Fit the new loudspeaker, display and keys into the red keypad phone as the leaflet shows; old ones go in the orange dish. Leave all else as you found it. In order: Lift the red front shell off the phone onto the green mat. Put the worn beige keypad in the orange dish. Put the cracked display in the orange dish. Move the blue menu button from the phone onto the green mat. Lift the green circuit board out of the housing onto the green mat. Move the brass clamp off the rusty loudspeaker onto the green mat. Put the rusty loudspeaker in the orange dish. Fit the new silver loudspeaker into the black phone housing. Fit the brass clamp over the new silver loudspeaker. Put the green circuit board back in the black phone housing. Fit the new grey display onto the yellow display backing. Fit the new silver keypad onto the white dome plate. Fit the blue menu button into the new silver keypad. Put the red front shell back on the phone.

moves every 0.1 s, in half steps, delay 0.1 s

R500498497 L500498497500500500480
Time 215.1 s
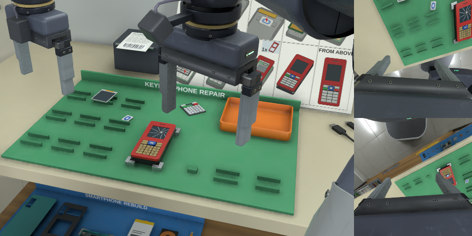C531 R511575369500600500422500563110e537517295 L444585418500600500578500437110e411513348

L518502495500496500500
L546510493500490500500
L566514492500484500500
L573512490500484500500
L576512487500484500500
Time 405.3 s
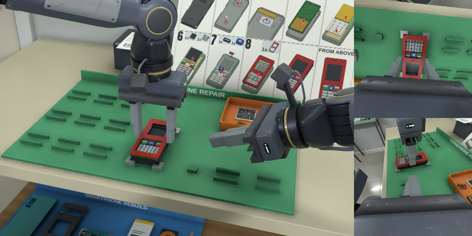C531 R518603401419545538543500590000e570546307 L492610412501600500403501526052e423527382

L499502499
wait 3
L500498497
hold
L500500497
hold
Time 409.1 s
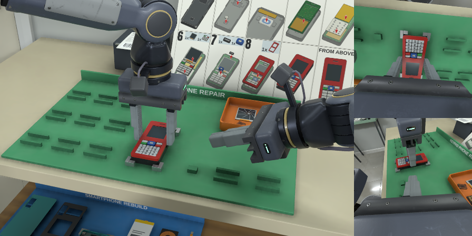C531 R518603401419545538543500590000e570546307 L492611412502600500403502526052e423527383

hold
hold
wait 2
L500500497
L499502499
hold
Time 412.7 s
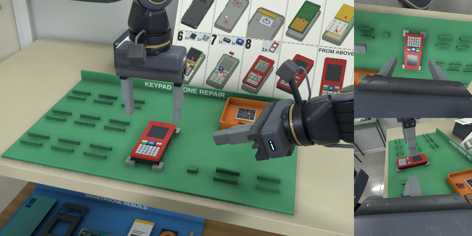C531 R520601400419545538543500590000e570545305 L492598412502600500403502526080e422524378

R525462484500500500540 L480462495
R526460486500500500540 L474460496
R525460487500500500540 L467462495
R525458487500498500528 L461464495
R525456487 L456466493
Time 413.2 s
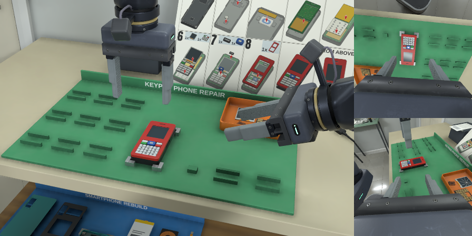C531 R527591397419546538543501590067e570541300 L486588411502600500403502526080e418521371

R523460489 L457470488
R518464489 L458474487
R514470491 L464478489
R509476492 L468484493
R505488494 L481492497
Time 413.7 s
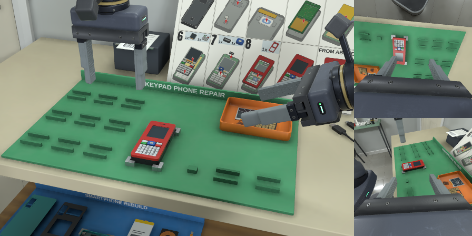C531 R532581394419546537542501591081e569538297 L475581409502600500403502526080e413517360

hold
R499498499
hold
hold
hold
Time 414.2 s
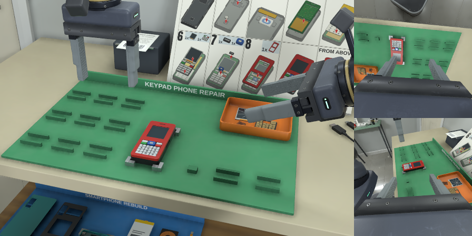C531 R533580394419546537542501591081e569537296 L473580409502600499403502526080e413516358

hold
hold
hold
hold
hold
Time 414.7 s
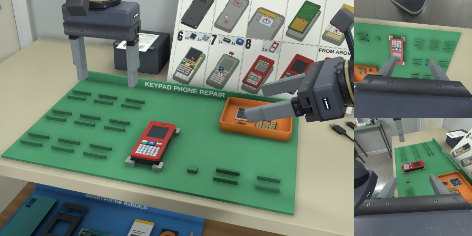C531 R533580394419546537542501591081e569537296 L473580409502600499403502526080e413516358

hold
hold
hold
hold
hold
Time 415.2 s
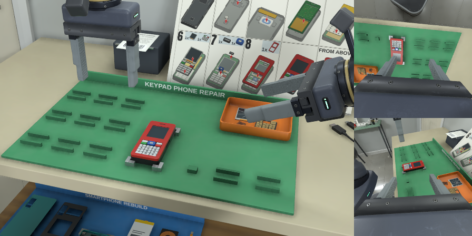C531 R533580394419546537542501591081e569537296 L473580409502600499403502526080e413516358

done
